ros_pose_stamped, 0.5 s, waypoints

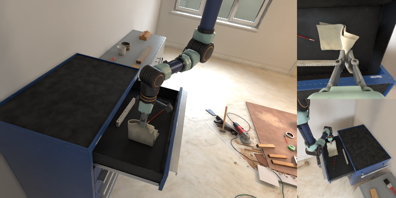R 135 234 972, 0 5 -100, 0 100 5, 7. Camera 60 784 1532, 10 -79 -61, -96 -24 15
pose: {position: {x: 0.1351, y: 0.2339, z: 0.9718}, orientation: {x: 0.000, y: -1.000, z: -0.027, w: 0.001}}
gripper: {position: 0.0070}

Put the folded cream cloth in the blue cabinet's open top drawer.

pose: {position: {x: 0.1376, y: 0.3067, z: 0.8918}, orientation: {x: 0.000, y: -0.998, z: -0.063, w: 0.003}}
gripper: {position: 0.0063}
